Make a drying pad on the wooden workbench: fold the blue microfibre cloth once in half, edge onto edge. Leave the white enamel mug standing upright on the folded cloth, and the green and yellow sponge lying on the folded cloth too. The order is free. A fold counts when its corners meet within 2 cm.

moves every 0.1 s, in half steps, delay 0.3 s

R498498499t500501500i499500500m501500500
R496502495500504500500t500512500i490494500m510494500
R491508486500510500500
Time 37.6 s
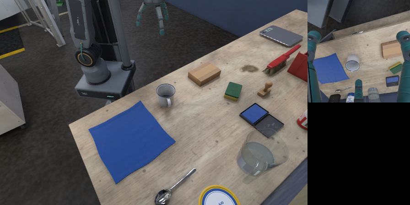C550 R497593445500600500598500481142t500418647i571541647m429541647e419539457

R486516475502520501500t500511499i491495499m509495499
R479526462502528501500t500507499i491495499m509495499
R476532451504536502500t500506500i490495500m510495500
R473534443504542502500t500505500i490494500m510494500
R473536439504546502500t500506500i489494500m511494500
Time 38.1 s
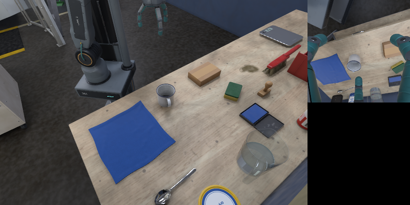C550 R497594444500600500598500478125t500429647i561535647m439535647e419539457

R474540437504548502500t500507500i490494500m510494500
R473540434504550502500t500508500i490494500m510494500
R474540433504550502500t500508500i490494500m510494500
R474540433501550503500t500508500i490494500m510494500
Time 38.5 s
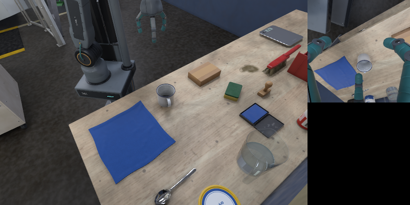C550 R493599437499600502591502459104t500437647i551529647m449529647e417539455

R474540433501548503500t500509500i490494500m510494500
R473542434501548503500t500510500i490494500m510494500
R471542438504548502500t500512500i489494500m510494500
R470544437504550502500t500512500i489494500m511494500
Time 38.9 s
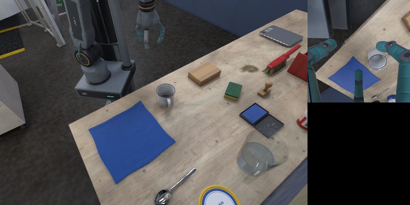C550 R489607425499600505574505433076t500447646i537522647m463522647e417539452

R470542437504550502500t500512500i489494500m511494500
R469542434504550502500t500512500i489494500m511494500
R470540432503548504500t500512500i489494500m511494500
R470542432501548503500t500512500i493496500m509494500
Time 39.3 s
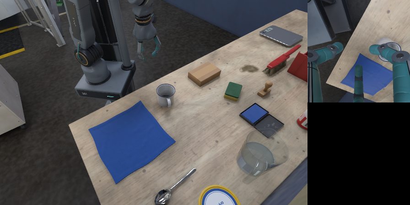C550 R485614415499600507554507416049t500461647i525515647m474515647e418540449

R470542432501548503500t500512500i495497500m505497500
R471544435502550501500t500512500i496498500m504498500
R469544434504550502500t500503498i494496497m506497497
R471544438504548502500t500510494i484490490m516491490
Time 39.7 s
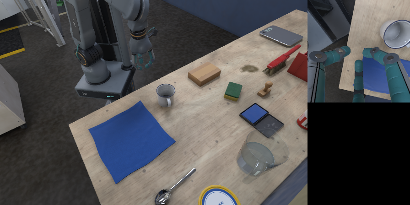C550 R480621404499600510529509405021t500475647i514508647m486508647e419541445

R474542441501544503500t500504498i495497497m505497497
R478536450501536503500t500510497i490494494m510494494
R482528461502530501500t500514494i482492488m517492488
R486518475502520501500t500516491i479489484m521489484
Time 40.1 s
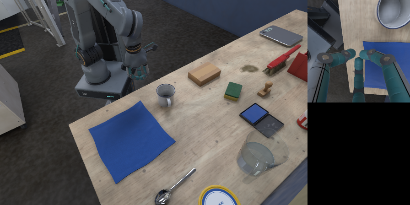C550 R476627395501599511505511401007t500485646i509505646m492505646e421542439

R491508486t500496503i504504503m496504503
Rt500501500i496499498m504499498
Rt500506497i490496494m510495494
Rt500499502i503503502m497503502
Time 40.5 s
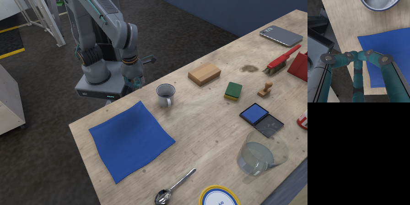C550 R473634386502599513483513402000t500492643i505502643m495502644e423544434

hold
hold
hold
hold
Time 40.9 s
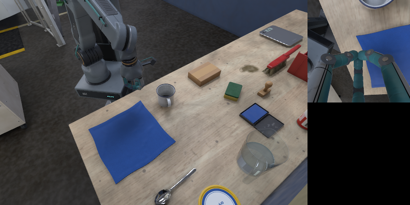C550 R473634386502599512481513403001t500490645i507503645m493503645e423544434

R497496501m499500500
hold
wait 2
R496500498
R496514495
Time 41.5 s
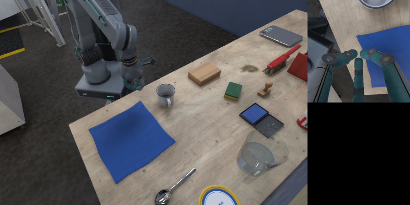C550 R473634386502599512481513403007t500488647i510506647m490506647e423544434

R495530493
R494554486
R492572480
R492584476
R492588476
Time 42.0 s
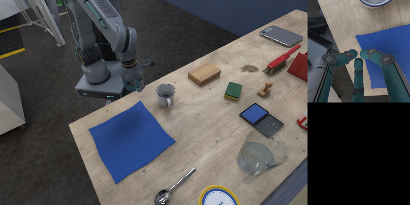C550 R472637385502599512481513403007t500488647i510506647m490506647e423544433

R493576478
R492558485
R494534490498500499500
hold
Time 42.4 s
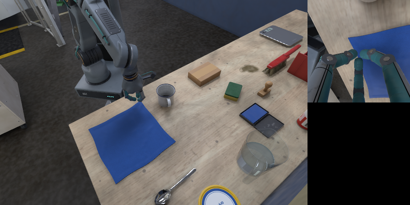C550 R471650381502599513481513403007t500488647i510506647m490506647e427547427

hold
hold
hold
Rt500491498
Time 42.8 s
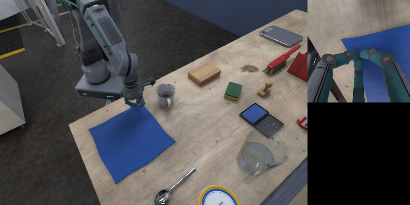C550 R471656380502599512481512403007t500488647i510506647m490506647e429549423

hold
Rt500489499
Rt500485501
Rt500483501
Rt500485501
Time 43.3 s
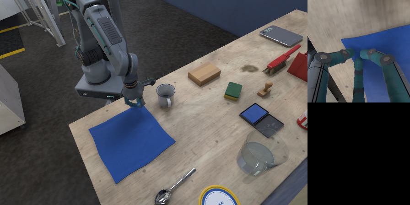C550 R471656379502599512481512403011t500482646i510506647m490506647e429549423

hold
hold
hold
hold
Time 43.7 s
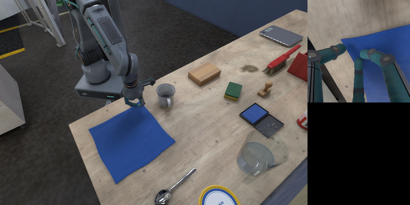C550 R471656380502599512481512403024t500463647i510506647m490506647e429549423

R498502504497500501500
R498506504493500501500
R499514506487500502500
R498518508485500503500
R498522508485500503500
R497522505486500502500
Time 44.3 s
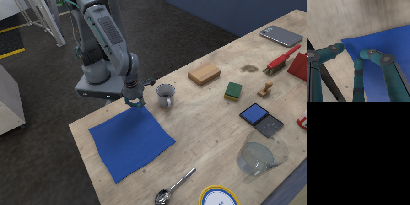C550 R471657380502599510481510402025t500461647i510506647m490506647e429549424

R498518504
R499514502
hold
hold
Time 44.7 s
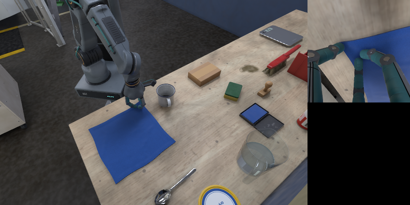C550 R471660381500600502481502402025t500461647i510506647m490506647e430548426

hold
hold
R497502501
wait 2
Rt500505500
Rt500503501
Rt500503501
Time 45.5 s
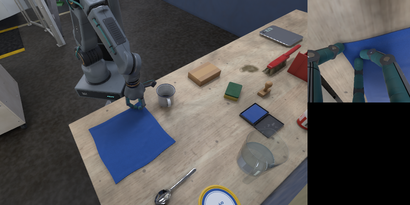C550 R471662381500600501481501402025t500461647i510506647m490506646e430548426

Rt500504501
Rt500505500
Rt500505500
R498502499t500506499
Rt500506499
Rt500506499
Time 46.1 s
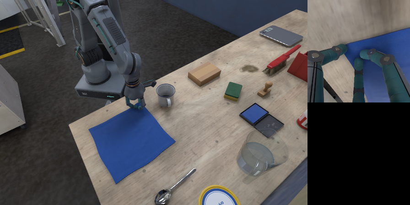C550 R471662381500600501481501402021t500466648i510506647m490506646e430548426

Rt500505500
Rt500504500
Rt500503500
hold
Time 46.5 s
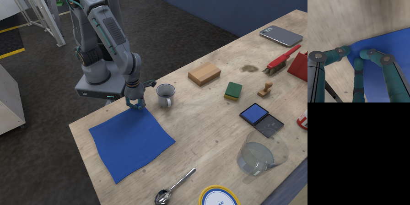C550 R471662381500600501481501402016t500473647i510506647m490505646e430549426

hold
Rt500504500
hold
Rt500504500
Rt500504500
Rt500504500
Rt500505499
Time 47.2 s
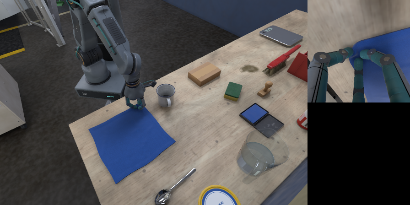C550 R471662381500600501481501402012t500480647i510506647m490505646e430549426

Rt500505499
Rt500506498
Rt500505498
Rt500505498
Rt500505498
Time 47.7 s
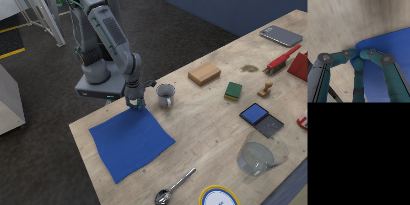C550 R471662381500600501481501402008t500485646i510506646m490505646e430549426

Rt500505499
Rt500505499
Rt500505498
R498498499t500506497
R496494498502502501500t500506497
R494486495503504499500t500506498
R490476493503506499500t500505498
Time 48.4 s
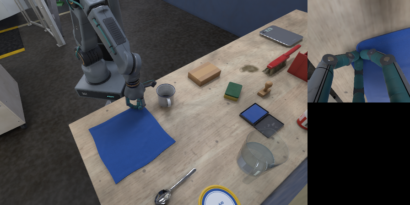C550 R471662381500600501481501402003t500493644i509506647m490506646e430549426

R488468489505510498500t500505498
R484464487505512498500
R483464485508516497500
R481464481511518497500
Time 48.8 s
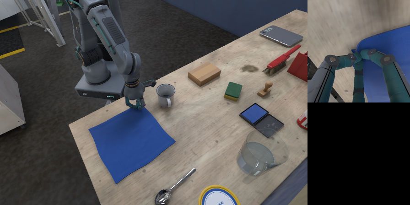C550 R470660380500600502479502402001t500498643i510507647m490506647e429548426

R478466477512520495500
R475468474513522496500
R473472475512520495500
R473478475512520495500
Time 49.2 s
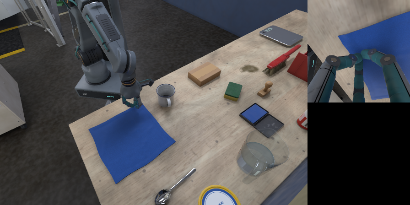C550 R468655378502600505472506404001t500500642i510507647m489507647e427547426

R476482476511516497500
R479488480508514497500
R485492485505510498500
hold
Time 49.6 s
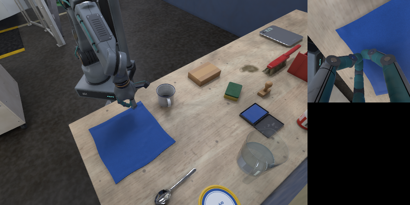C550 R464650374506599512461513409001t500500642i510507647m489507647e424547424

hold
hold
R497498501
hold
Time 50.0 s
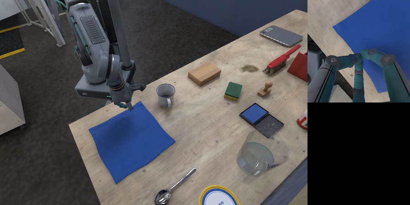C550 R462649371508599515456517412001t500500642i510507647m489507647e422548421

R499498502t500486505i504501500m497502500
R503500506497496501500t500477504i514507500m486507500
R511502513496492503500t500467504i521511500m479512500
R519506524492486503500t500475501
R525510531489482503500t500485500
R529516535487478504500
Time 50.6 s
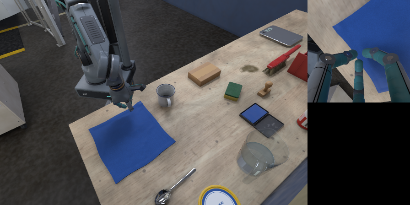C550 R462649371508599515456517412013t500489646i514508647m486508647e422548421

R530522538485476503500
R527528534484474505500
R523532530484472505500
R515536523487476504500
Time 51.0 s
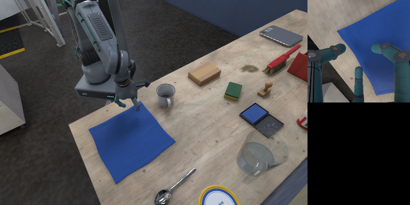C550 R466651376504599510465510407057t500464646i531518647m468518647e424547425

R510536516490484502500
R503532511495490502500
R501526507497496501500
R500520504
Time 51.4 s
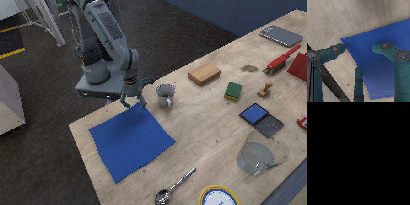C550 R470656380501600502478502402057t500464646i532518647m468519647e427547428

R501516503
hold
R499506502
hold
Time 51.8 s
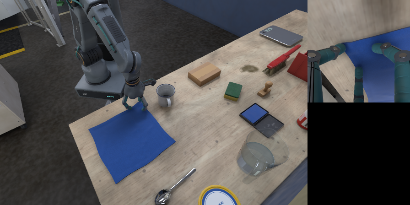C550 R471661381500600500481500402057t500464646i532518647m468519647e430548427

Ri501500499
hold
hold
Rt500504500i497498500m505497499
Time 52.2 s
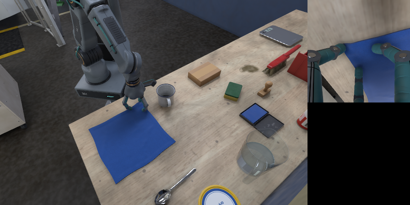C550 R471662381500600500481500402057t500464646i531518646m468519647e430548427

Ri497498501m505497500
Rt500504500
Rt500504500i497498500m504498500
Rt500504500i496497500m504497500
Rt500504500i496497500m504497500
Rt500504500i496497500m504497500
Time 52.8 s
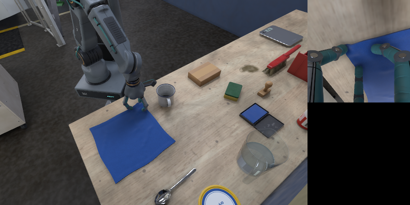C550 R471662381500600500481500402050t500468646i530518647m471517647e430548427

Rt500504500i496498500m504497500
Rt500504500i496498500m504498500
Rt500504500i496498500m504498500
Rt500504500i496498500m504498500
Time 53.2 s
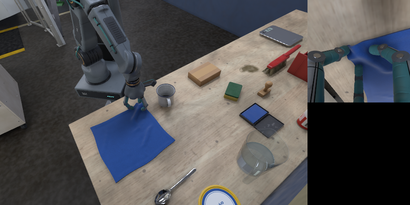C550 R471662381500600500481500402043t500472646i527515646m475515647e430548427

Rt500504500i496498500m504498500
Rt500504500i496498500m504498500
Rt500504500i501500500m504497500
Rt500504500m504497500
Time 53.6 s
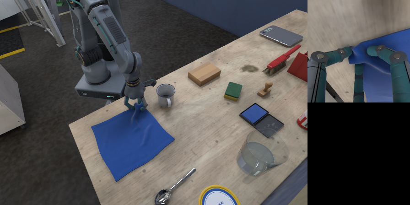C550 R471662381500600500481500402032t500477646i522513646m479512647e430548427

Rt500504500m504497500
Rt500504500m504498500
Rt500504500m504498500
Rt500504500m504498500
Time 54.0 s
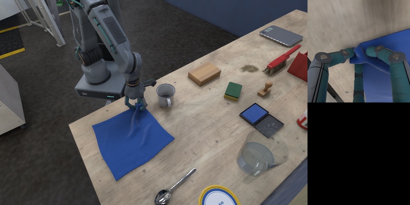C550 R471662382500600500481500402026t500481646i521512646m483510647e430548427

Rt500504500m504498500
Rt500504500m504497500
Rt500504500m504497500
Rt500504500m504497500
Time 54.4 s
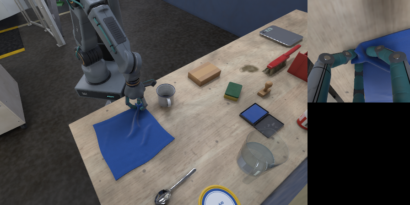C550 R471662382500600500481500402019t500487646i521513646m487508647e430548427

Rt500505500m503498500
Rt500506500m501499500
Rt500503499i499499500m504497498
Rt500508495i491495497m511492494
Rt500515491i482489492m520487487
R498502499t500522486i475485486m528482479
R496498500t500522486m528482478
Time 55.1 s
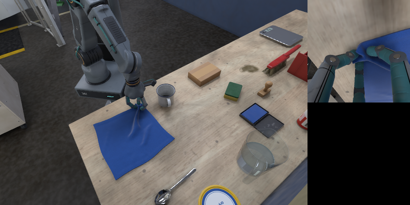C550 R471662382500600500481500402016t500491648i522513646m489508648e430548427

Ri483490489m527482479
hold
R497498501
hold
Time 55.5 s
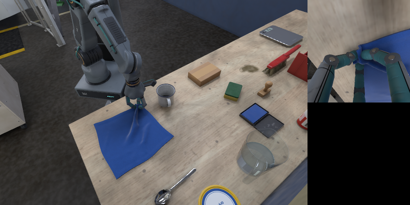C550 R471662382500600500481500402005t500492646i512507643m492507647e430548427

hold
R496492498501502498500
R495486497
R490476493503506499500
R488470492505506498500
R487464486507510499500
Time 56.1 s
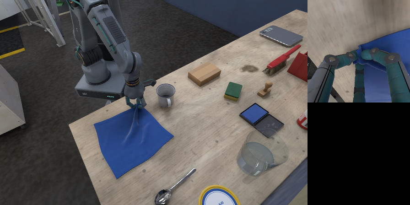C550 R470662382500600500481500402005t500492646i512507643m492507647e430548427

R485464485508514497500
R484464483511516497500
R482466482512520495500
R479466480512522495500
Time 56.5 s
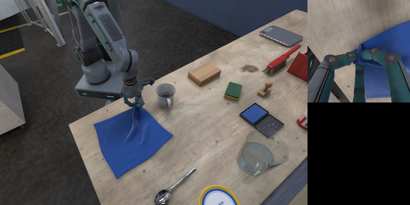C550 R469657380501600503477503403005t500492646i512507643m492507647e428547427

R476468481512522495500
R474472480512520495500
R474476480512518495500
R477482484511516497500
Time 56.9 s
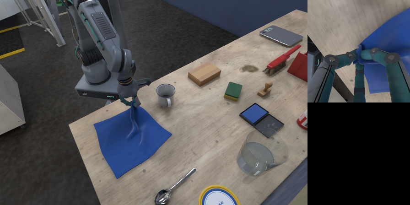C550 R466651377504600509466510406005t500492646i512507643m492507647e425547426

R481488485507512499500
R486494493504508500500
hold
hold
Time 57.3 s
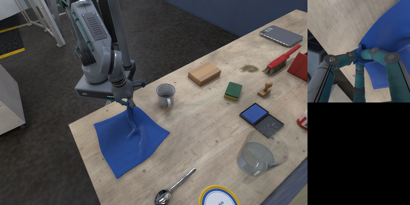C550 R463648374508599514457516411005t500492646i512506643m492507646e422547424

hold
R498494495504500497500
R497488489507502495500
R495482479514502491500
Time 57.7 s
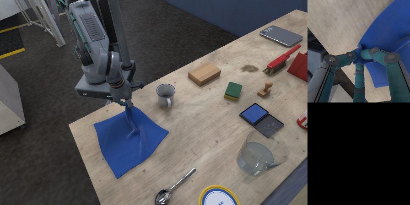C550 R462648374508598516455517412005t500492646i512506643m492507646e422547423

R493476474519504490500
R494474468523504485500
R494472463526504484500
R492476460529504483500
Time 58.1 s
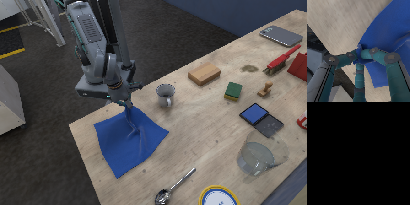C550 R461646372510598519455521413005t500492646i512506643m492507646e421548422

R492478460529504483500
R492482460529506483500
R492484460529506483500
R489490460529506483500
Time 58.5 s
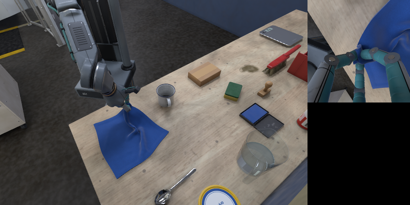C550 R461642367519592533456538419005t500492646i512506642m492507646e421551414

R486494461529504483500
R485498460528508481500
R483500459528510481500
R478504459525514482500
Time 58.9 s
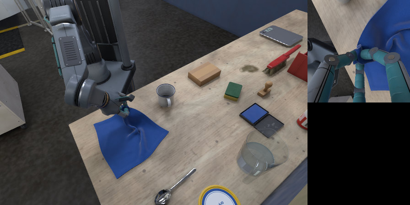C550 R460639361527585545457552427005t500492646i512506642m493507646e420558403

R471508460525514482500
R466510462524516481500
R461512462524516481500
R460514464523514482500
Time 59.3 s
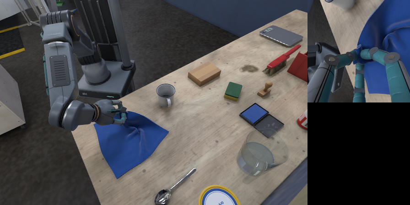C550 R458639355537574556460567438005t500492647i512505642m493507646e417566392

R462514465522512484500
R468512470518510487500
R474510477514508491500
R484506487507506495500
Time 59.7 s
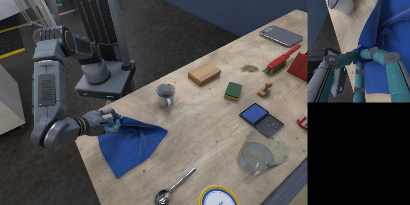C550 R452641348550561562463579452005t500492647i512505642m493507646e411575384

hold
hold
hold
hold
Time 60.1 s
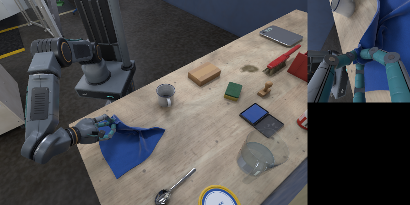C550 R449643344555554564465584460005t500492647i512505642m493507646e407581378

hold
hold
hold
hold
